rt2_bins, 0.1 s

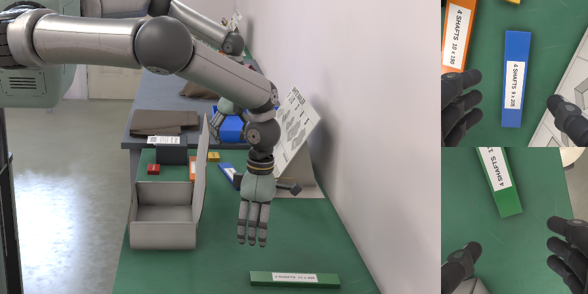R 576 -271 141, 0 0 -100, -29 -96 0, 67, tips 0 -43 145, 23 41 147, 0 41 147, -23 42 147. L 575 386 133, 0 0 -100, 98 22 0, 66, tips 0 43 145, 23 -41 146, 0 -41 147, -23 -41 147. Base. Camera 392 -1400 758, 8 93 -35, 100 -7 4

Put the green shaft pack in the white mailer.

0 148 126 127 128 128 142 118 128 128 128 128 128 128 128 128 128 128 128 128 128 128 128 128 128 128 119 128 128 128 128 128 128 128 128 128 128 128 128 128 128 128
